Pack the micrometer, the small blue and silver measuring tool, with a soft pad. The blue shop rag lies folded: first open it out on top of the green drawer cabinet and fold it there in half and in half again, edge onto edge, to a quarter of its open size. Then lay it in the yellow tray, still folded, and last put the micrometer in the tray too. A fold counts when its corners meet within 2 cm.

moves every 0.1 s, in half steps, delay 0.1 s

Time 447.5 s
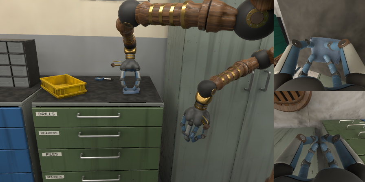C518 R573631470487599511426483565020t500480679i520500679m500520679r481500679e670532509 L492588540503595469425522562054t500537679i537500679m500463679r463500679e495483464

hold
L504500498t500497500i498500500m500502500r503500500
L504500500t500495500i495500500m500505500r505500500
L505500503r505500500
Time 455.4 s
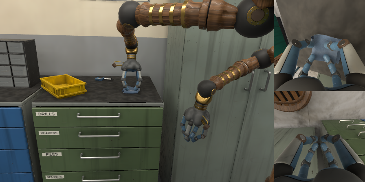C518 R573631470487599511426483565020t500480679i520500679m500520679r481500679e670532508 L493589540502595470425522562052t500536678i537500678m500464679r464500678e495484464

L501500491t500505501r496499501
L501500491
L502500492t500504502
L502498492r497499501
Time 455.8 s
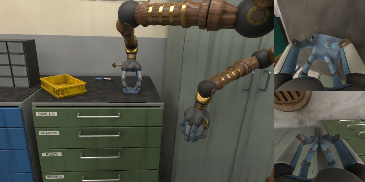C518 R573631469487599511426483565020t500480679i520500679m500520679r481500679e670532508 L493589539502595470425522562055t500538678i537500678m500463679r462500679e494484463

hold
L501498494t500502501
L501492494
L503484495t500501500r500499500e505490508
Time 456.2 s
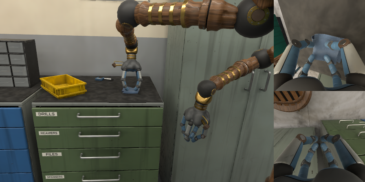C518 R573631470487599511426483565020t500480679i520500679m500520679r481500679e670532508 L493588539502595470425522562057t500539680i537500678m500463679r461500679e494483462

L504472498t500499500r501500500
L504462498t500497499r502500499
L502466497
L501474498
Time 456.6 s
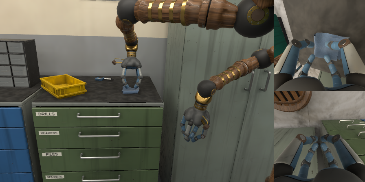C518 R573631470487599511426483565020t500480679i520500679m500520679r481500679e670532508 L493583538502595469425522562057t500539680i537500678m500463679r461500679e494479461

L501486498
hold
hold
hold
